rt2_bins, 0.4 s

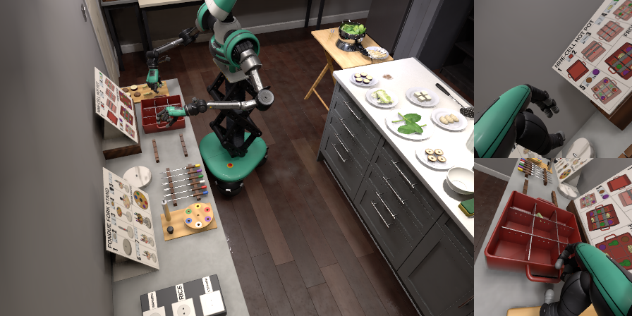R 446 -122 95, -13 8 -99, 56 83 0, 23, tips 16 20 107, 17 73 107, 6 43 74, -10 41 66, -22 39 59. L 541 348 234, 67 0 -74, -70 34 -63, 31, tips 15 -24 124, 23 -70 125, 6 -70 125, -10 -40 66, -22 -38 59. Base. Camera 767 1719 1435, -29 -61 -74, -90 43 0

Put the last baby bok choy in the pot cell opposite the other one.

0 112 53 121 121 114 166 192 128 128 128 128 128 128 128 128 128 128 128 128 128 128 128 128 128 128 128 128 128 172 128 128 128 128 128 128 128 128 128 128 128 128 128 128 128 128 128 128
